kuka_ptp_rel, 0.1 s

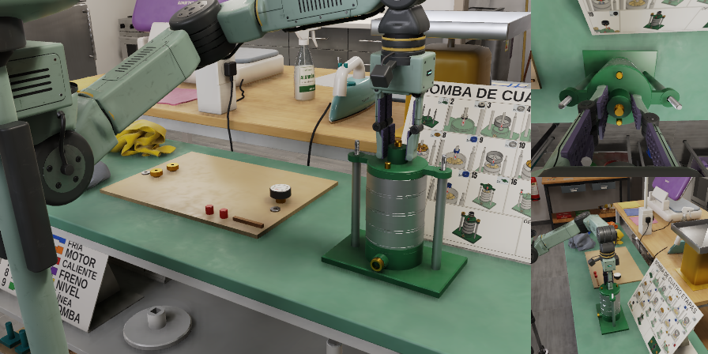R joints 0 113 82 83 68 100 94, 605 -387 212, 1 0 -100, -2 -100 0, 31. Torso joints 617. Base. Camera -210 -719 495, 75 55 -36, 58 -81 -4

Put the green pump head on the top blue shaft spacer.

PTP_REL {A1 0.09, A2 0.03, A3 -0.01, A4 -0.18, A5 0.00, A6 0.06, A7 0.07}
GRIP(45.8)
